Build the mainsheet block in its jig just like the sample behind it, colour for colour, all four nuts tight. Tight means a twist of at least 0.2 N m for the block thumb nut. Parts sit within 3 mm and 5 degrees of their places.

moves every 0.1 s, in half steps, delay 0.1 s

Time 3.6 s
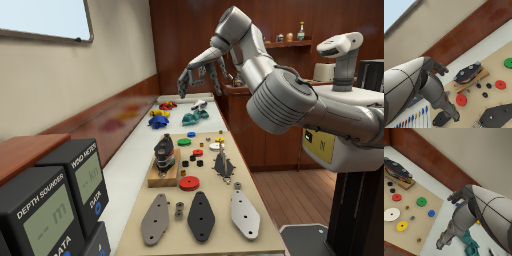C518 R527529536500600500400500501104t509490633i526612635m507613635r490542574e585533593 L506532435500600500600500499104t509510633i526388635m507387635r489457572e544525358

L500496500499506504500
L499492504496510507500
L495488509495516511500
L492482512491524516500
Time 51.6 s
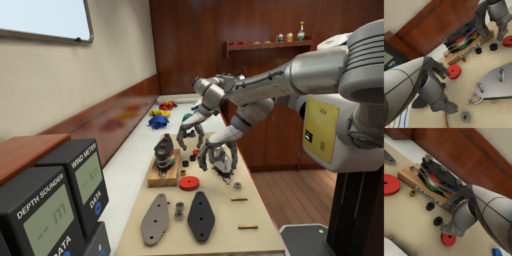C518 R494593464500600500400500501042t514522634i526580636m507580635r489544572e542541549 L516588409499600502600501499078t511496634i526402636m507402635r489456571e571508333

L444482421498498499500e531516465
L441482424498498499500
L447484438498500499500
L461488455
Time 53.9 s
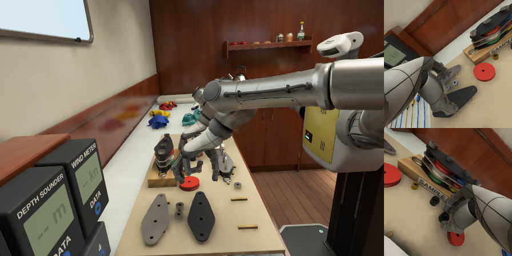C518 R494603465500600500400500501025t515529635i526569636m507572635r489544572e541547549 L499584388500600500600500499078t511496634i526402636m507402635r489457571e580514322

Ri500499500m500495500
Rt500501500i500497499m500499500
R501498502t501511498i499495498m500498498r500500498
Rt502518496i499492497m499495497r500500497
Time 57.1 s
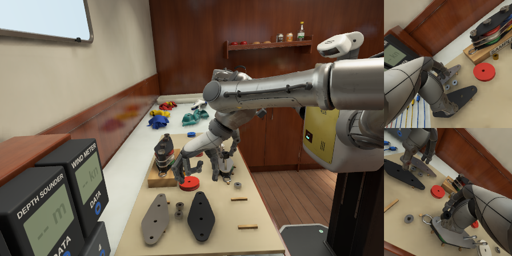C518 R525586429500600500400500501018t516532634i526566635m506567635r489546560e535532514 L499584388500600500600500499078t511496634i526402636m507402635r489457571e580514322

Rt499519494
Rt499519494
R502500501t499519494
R502518501t499519494
R501542502t498519494
R501552502t498519494
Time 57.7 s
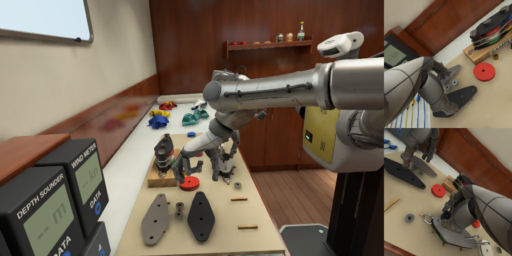C518 R525589429500600500400500501018t516532634i526566635m506567635r489546560e535533514 L499584387500600500600500499078t511496634i526402636m507402635r489457571e580514322

R503550503t498519494e492538498
R503532503t498519494
Rt498519494
Rt498519494
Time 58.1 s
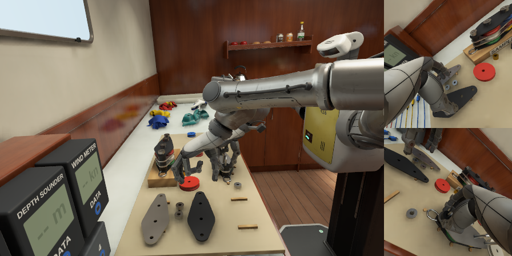C518 R525599429500600500400500501018t516532634i526566635m506567635r489546560e534540513 L499584388500600500600500499078t511496634i526402636m507402635r489457571e580514322

R502498501t498519494
Rt498517495i498490497m500493497 Lt500499500m500501500
Rt499508498i499496499m500497499 Lt501495500i500504500m500504500
R501496502t500499500i500501500m500501500 Lm500505500
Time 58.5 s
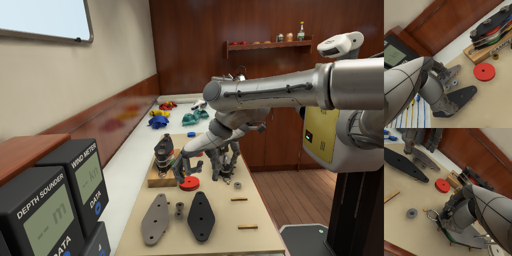C518 R525599429500600500400500501018t516532634i526566635m506567635r489546560e534540513 L499584387500600500600500499078t511496634i526402636m507402635r489457571e580514322

R501486502 Lt501495500i500505500m500505500
R501472502i500501500m500501500 Lt501495500i500505500m500505500
R503448509t500500499 L503498520t500499500i499500500m500501500
R504422520t500499500i500502500m500502500 L503502545t500491500i499504500m500504500r500500499
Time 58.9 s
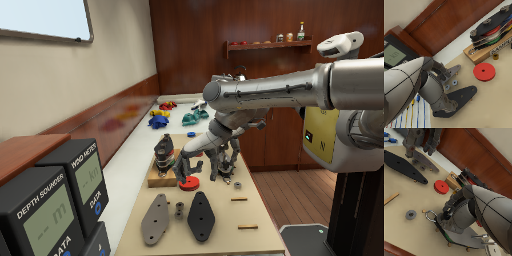C518 R525595429500600500400500501022t515530634i526568636m506569635r489546560e534538514 L499584388500600501600500499065t512489634i526408636m507409635r489457571e580514322

R507422548t499495500i500506500m500506500r500499502 L503504574t500499500i500502500m500501500r500500501
R508436578i500507500r500498505 L503506595t500493500i500504500m500503500r500500499e439478563
R510464601m501505500r500498508 L504508606t500503500i500501500m500499500r500500501e435476577
R511490610r500498507 L505508608m500499500
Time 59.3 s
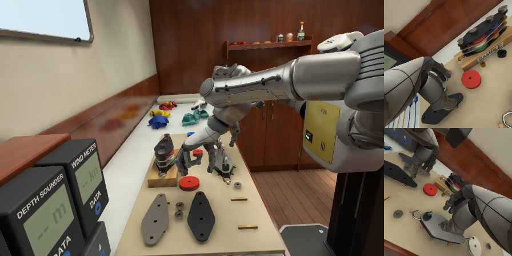C518 R526580441499600500400499501032t515526634i526574636m506574635r489545563e537529524 L499585404500600500600500499058t513485634i525411636m507411635r489457571e571511331

R513506612r500499506 L504508606i500499500m500499500
R513510612 L503508603
R512512614r500500502 L504508606
R512512614r500500501 L506508606e450492598
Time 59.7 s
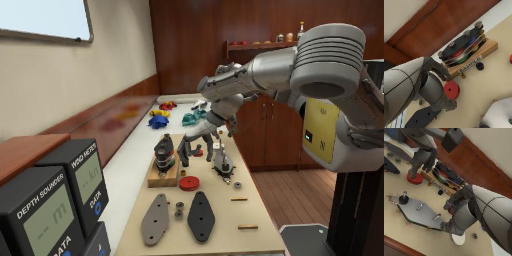C518 R528581465499600499400499501034t514526634i526575636m507576635r489543570e544530548 L500588427500600500600500499062t512488634i525410636m507410635r489457572e558507348

R513510612 L504506606
R513510612 L505506604
R511510610 L503510603
R511510610 L503510603
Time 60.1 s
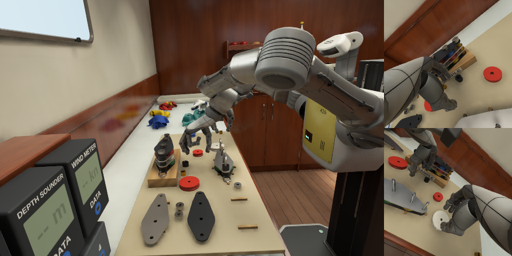C518 R530584489500600499400500501034t514525634i526575636m507576635r489543571e559533573 L500590450500600500600500499062t512488634i525410636m507410635r489457572e549506368

R513510610 L503508601
R513510610 L504508599
R512508608 L505506583e490510585
R511508610 L505504560e496508563
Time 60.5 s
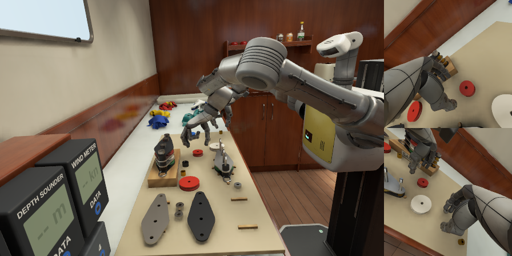C518 R532586513500600500400500501034t514525634i526575636m507576635r489543571e585535593 L500592472501600500600499499062t512488634i525410636m507410635r489457572e543509389

R512508608 L503500532
R510508605
R508516584 L501498498
R507528554
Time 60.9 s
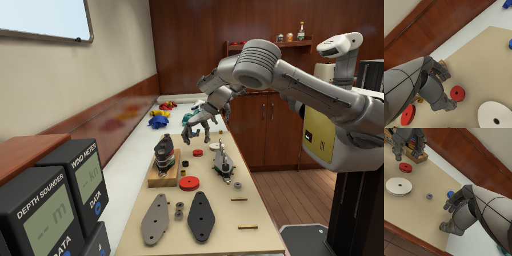C518 R534589537500600500400500501034t514525634i526575636m507576635r489543571e614532602 L500592478500600500600500499062t512488634i525410636m507410635r489457572e543510397

R503524524
R502510507
hold
hold
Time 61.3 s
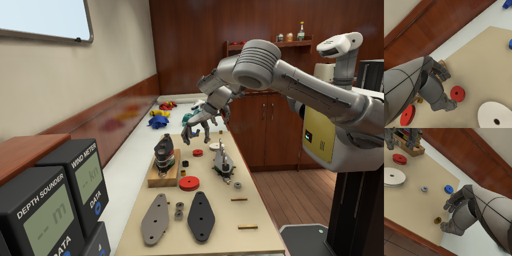C518 R535593542500600500400500501034t514525634i526575636m507576635r489543571e622530602 L500593478500600500600500499062t512488634i525410636m507410635r489457572e543510397

hold
hold
R501498496
R500498494 L502498494
hold
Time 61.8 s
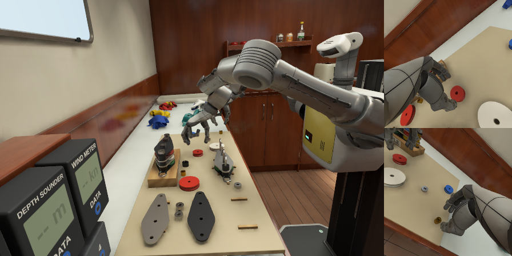C518 R535593542500600500400500501034t514525634i526575636m507576635r489543571e622530602 L500592478500600500600500499062t512488634i525410636m507410635r489457572e543510397

hold
hold
L502514499t500497500i500502500m500502500
L501532498t501495500i500505500m500505500
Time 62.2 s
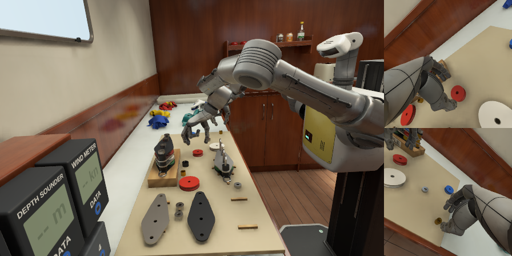C518 R534593541500600500400500501034t514525634i526575636m507576635r489543571e621530602 L500592477500600500600500499062t512488634i525410636m507410635r489457572e543510397

L501546498t501495500m500505500
L502548499t501496500i500505500m500505500
L503538497t501496500i500505500m500505500
L503526497i500505500m500505500
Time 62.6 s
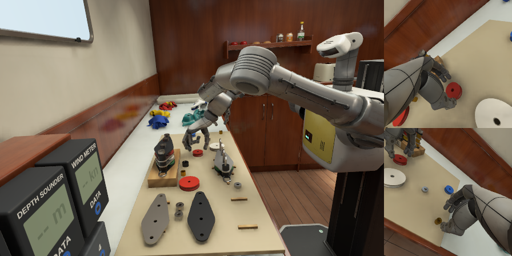C518 R534593541500600500400500501034t514525634i526575636m507576635r489543571e621530602 L500601478500600500600500499052t513483634i525415636m507415635r489457572e541514399

L502512499t501497500i500505500m500505500
Lt501497500i500505500m500505500
Lt501496500i500505500m500505500
Lt499500500i500501500m500501500
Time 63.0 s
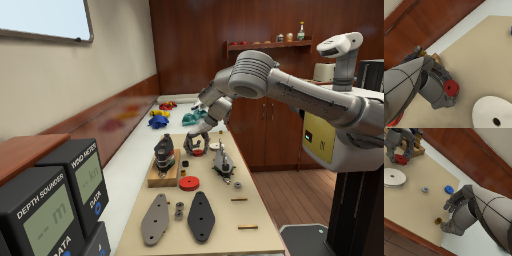C518 R534593541500600500400500501034t514525634i526575636m507576635r489543571e621530602 L500605478500600500600500499043t514480634i525421636m507421635r489457572e540516399

Lt500492499i500504499m500503499r500500499
L503494497t501484497i499507498m500506497r500500497
L503476497t502479496i499510498m500509497
L508452494t501480496r500500497
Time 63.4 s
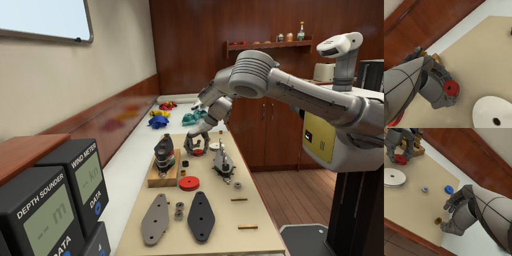C518 R534593541500600500400500501034t514525634i526575636m507576635r489543571e621530602 L500604477500600500600500499040t514479634i526423635m507423635r489456570e540516399

L527434481t501480496i499511498m500510498r500500497
L548424464t501480496r500500497
R503496497 L564428452t501480496r500500497
L575440445498500499500t501480496r500500497
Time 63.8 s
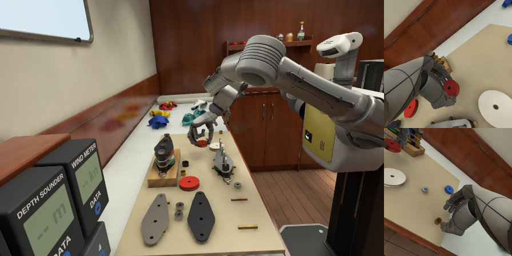C518 R534593541500600500400500501034t514525634i526575636m507576635r489543571e621530602 L507590473499600501600501499039t514478634i526423635m507423635r489456566e544508393

L578448442t501479496r500499497e538450449
L575456445t502479496r500499497e538456451
L556484458t502479496
L533514474t502480496r500499498
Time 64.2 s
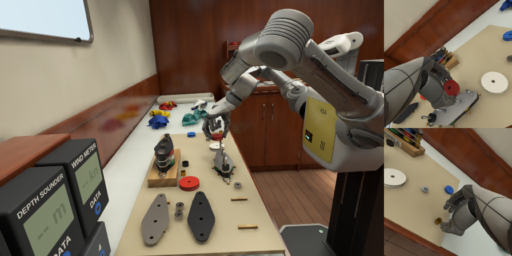C518 R535593541500600500400500501034t514525634i526575636m507576635r489543571e621530602 L523580461499600501600501499039t514478634i526423636m507423636r489456562e552496381

L514518489t502480496
Lt502480496r499499499
Lt502480496r499498499
Lt502480496
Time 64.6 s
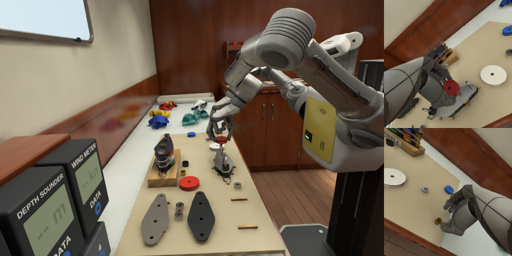C518 R534593541500600500400500501034t514525634i526575636m507576635r489543571e621530602 L525583460500600500600500499039t514478634i526423636m507423636r489454561e553496380

Lt502480496
L501500496t502480496
L499504496t502480496
L501506496t502480496
L502508499t502480496
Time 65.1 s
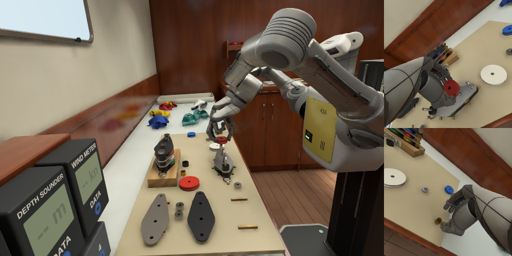C518 R535593541500600500400500501034t514525634i526575636m507576635r489543571e621530602 L525584459500600500600500499039t514478634i526423636m507423636r488453560e553497379

L502510499t502480496
L502510499t502480496
L502508499t502479496
Lt502479496
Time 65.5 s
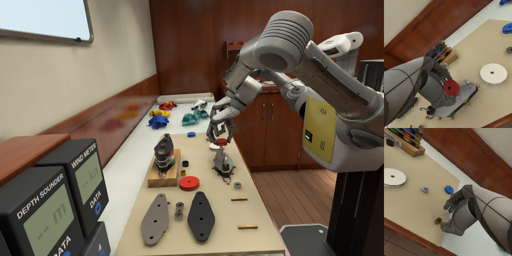C518 R535593541500600500400500501034t514525634i526575636m507576635r489543571e621530602 L525586459500600500600500499039t514478634i526423636m507423636r488453560e552498380

Lt502479496
Lt502480495
Lt502480495
L501514496t502480495
L501540496t502480496
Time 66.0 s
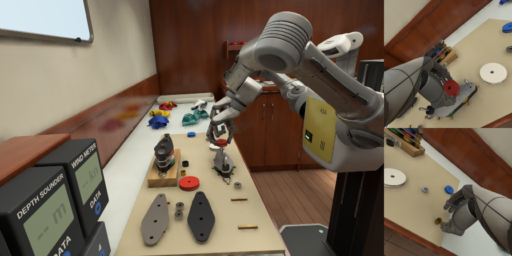C518 R535593541500600500400500501034t514525634i526575636m507576635r489543571e621530602 L525587459500600500600500499039t514478634i526423636m507423636r488453560e551498380

L501554498t502480496
L502552499t502480496
L502534499t502479496
Lt502479496
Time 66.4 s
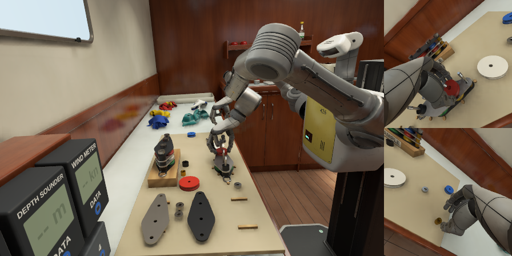C518 R534593541500600500400500501034t514525634i526575636m507576635r489543571e621530602 L525598459500600499600500499039t514478634i526423636m507423636r488453560e548503383

Lt502479496
L502498499t502479495
Rt500499500i500498499 Lt502480496i498510498m500509497
R502508499t500503500i500495499m500497500 Lt501491498i499505499m500504498
R502524499t501504500i500495500m500496500 L501496498t500501500i501500500m500500501
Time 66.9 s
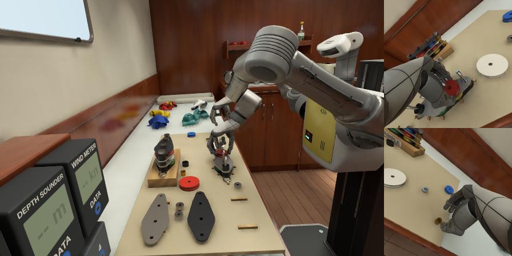C518 R535593541500600500400500501034t514525634i526575635m507576635r489543571e621530602 L525598459500600500600500499039t514478634i526423636m507423636r488453560e547504384

R502538499m500496500 L501488496i500499500m500499500
R501548498t500503500i500496500m500496500 L501476496i500499500e510486495
R503542497t500503500i500495500m500496500 L499468477t500500499i500499500m500499499e516482474
R503530497i500495500m500496500 L491468447t500501500i500498500m500498500e520486439
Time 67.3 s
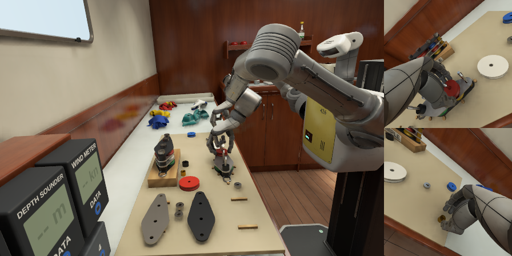C518 R534601541500600500400500501025t515529634i526569635m507571635r489543571e619532603 L525596459500600500600500499043t513481634i526422636m507422636r488453560e548502383

R503516497t500503500i500495500m500495500 L485476418t499505500i500494500m500494500r500501501e524496413
Rt500503500i500495500m500495500 L480490400t499507500i500492500m500491500r500502505e528506400
Rt500503500i500495500m500495500 L477498393t499508500i499490500m500490500r500501505e533514397
Rt500503500i500495500m500495500 L478500391t499509500i499490500m500489500r501501506e537518396
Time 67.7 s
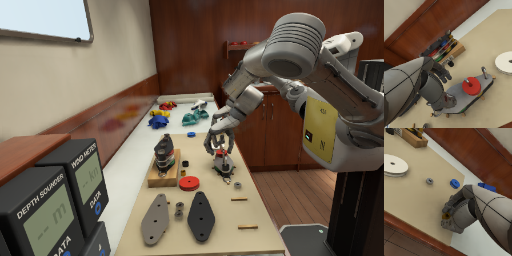C518 R535605541500600500400500501016t516533634i526563635m507565635r489543571e618533603 L522592444500600500600500499052t513484634i526416636m507416636r489454562e554501366

Rt500499500i499494500m500501500 L476500393499500502500t498510500i500489500m500489500r501501506e542520400
Rt500505499i499498499m500498499 L471502395t498511500i500489500m500489500e546524407
Rt501512497i498497498m499495498r500500497 L463502399t499509500i500490500m500491500r500501504e546528416
R500498500t501513497i499498498m499494498 L454500401r500501502e545528426
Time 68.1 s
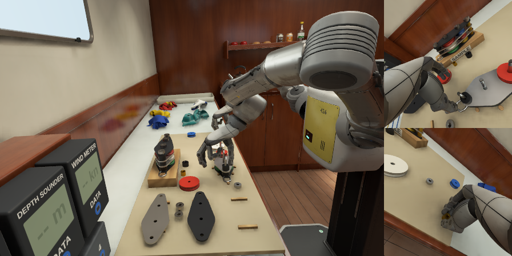C518 R535605541500600500400500501013t516532634i526558636m507564635r489543571e618533603 L516592421499600500600501499077t511496634i526403636m507402636r489456569e563505344

R498488491t501511497r500500497 L444498406e539526441
R499474481t500511497i499495499m500492497r500500497 L436500412499498502500
R495464455t500510497r500500497 L428500418
R492462422t500510497r500500497 L422502425
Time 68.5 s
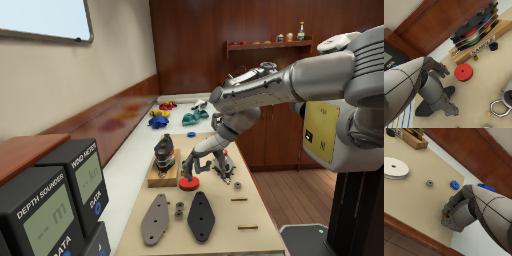C518 R534603539500600500400500501009t516536634i525559635m506564636r489543567e617533603 L504592401499600500600501499089t510502634i526397636m507397636r489456571e572511330

R489464403t500512496i499495498m500492496r500501497e389522482 L416502431501500502500
R486464398t500514496m499491496r500501497e374516467 L413500435
R487464396t500515495i499494497m499490495r500501497 L414500437
R489464397t500516495 L416500440
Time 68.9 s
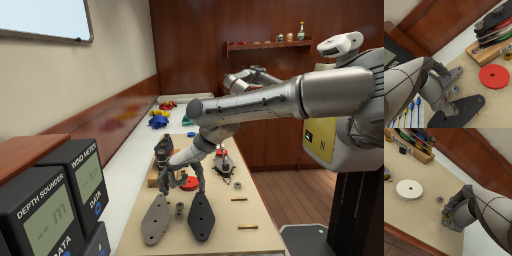C518 R532595521500600500400500501009t516536634i525558635m507563636r489544563e596537599 L486593386499600500600501499089t510502634i526397636m507397636r489457571e572516327

R488464399t500515495i499495498r500501498 L426498449
R488464399t500515495 L445498461
R490464399t500515495r500502499 L469496478
R490464399t500515495 L488496492
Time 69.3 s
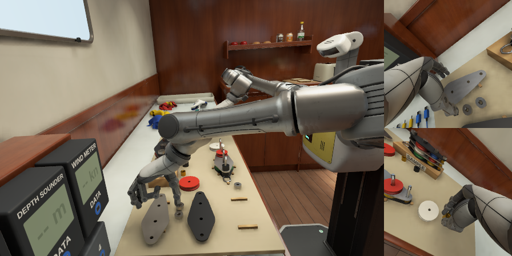C518 R529588499500600500400500501008t516536634i525558635m506563635r489545561e570538585 L470593374499600500600501499089t510501634i526397636m507397636r489457571e567522327

R490464399t499515495
R488466400t499515495e428476399 L503498503
R492486422t499515495 L503498503499500502500e496496507
R497514453t499515495
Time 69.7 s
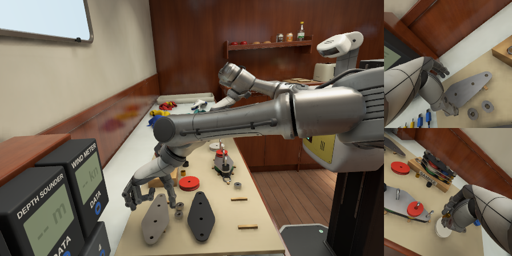C518 R526581477500600500400500501008t516536634i525558635m506563635r489547560e552534564 L468593373498600500600502499089t510501634i526397636m507397636r489457571e567523327

R499522481t499515495
R501512498t499515495
Rt499515495
Rt498515495
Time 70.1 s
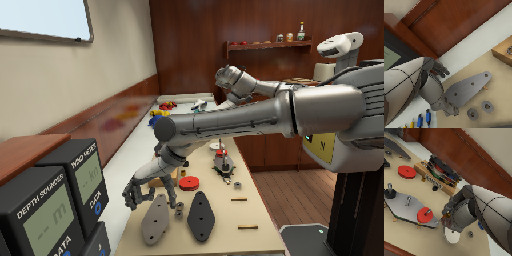C518 R525583471500600500400500501008t516536634i525558635m506563635r489547560e547535557 L468593373497600500600503499089t510501634i526397636m507397636r489457571e567522328

R502498501t498515495
Rt498515495
Rt498515495
R503498505t498515495 L503498505
Rt498515495
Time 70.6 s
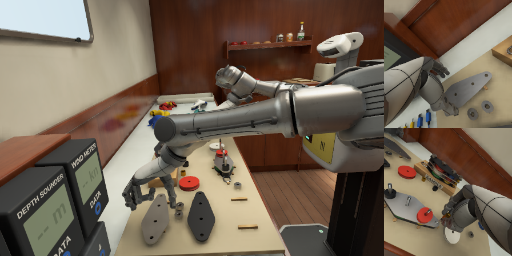C518 R525584471500600500400500501008t516536634i525558635m506563635r489547560e547535557 L468593373497600500600503499089t510501634i526397636m507397636r489457571e567522328

Rt498515495i499496498
Rt497515495i499496499
Rt497515495
R502500501t497515495
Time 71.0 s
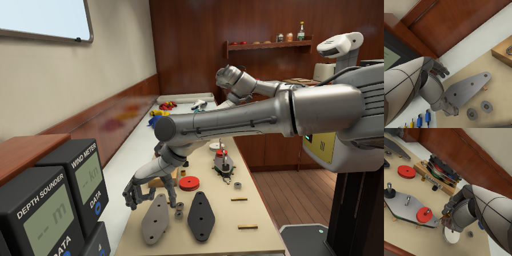C518 R525583471500600500400500501008t516536634i525558635m506563635r489547560e548535558 L468593373497600500600503499089t510501634i526397636m507397636r489457571e567522328

R502502499t497515495
R502502494t497515495
R503506497t497515495
R502508501t497515495m500489495
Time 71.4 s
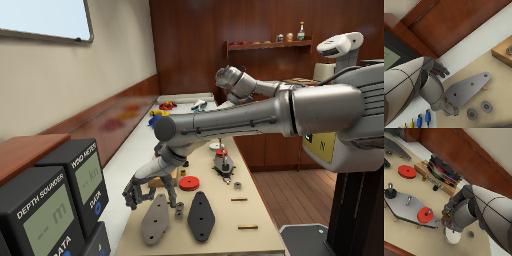C518 R525584470500600500400500501008t516536634i525558635m506563635r489547560e547535557 L468593373497600500600503499089t510501634i526397636m507397636r489457571e567522328

R502510501t496515495
R502510501t496515495
R504508501t496515495
Rt496515495
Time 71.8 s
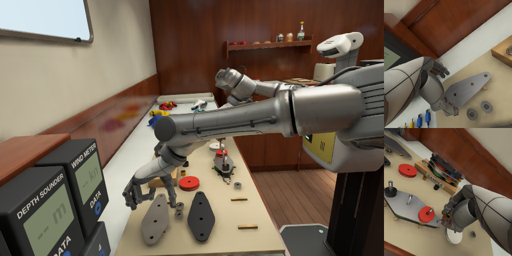C518 R525587470500600500400500501008t516536634i525558635m507563635r489547560e547536557 L468593373497600500600503499089t510501634i526397636m507397636r489457571e567522328

Rt496515495
Rt496515495
Rt496515495
R501516502t496515495
R501542502t496515495
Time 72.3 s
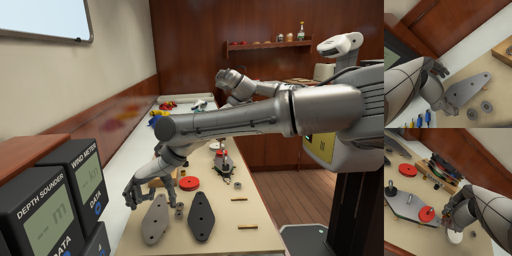C518 R525587470500600500400500501008t516536634i525558635m507563635r489547560e546536557 L468593373497600500600503499089t510501634i526397636m507397636r489457571e567522328

R502554501t495515495
R502550501t495515495 L501498502
R502532501t495515495
Rt495515495
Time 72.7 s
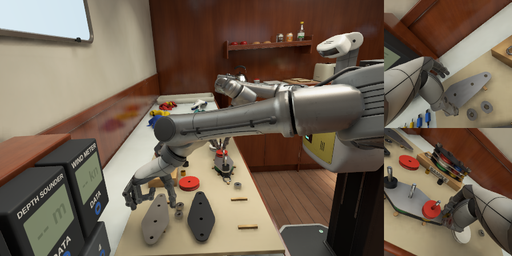C518 R525598470500600500400500501008t516536634i525558635m507563635r489547560e545542556 L468593373497600500600503499089t510501634i526397636m507397636r489457571e567522328

R503500503t495515495i499497499
Rt495515495
Rt495513496m499490496
R502498501t498506498i500498499m500495498
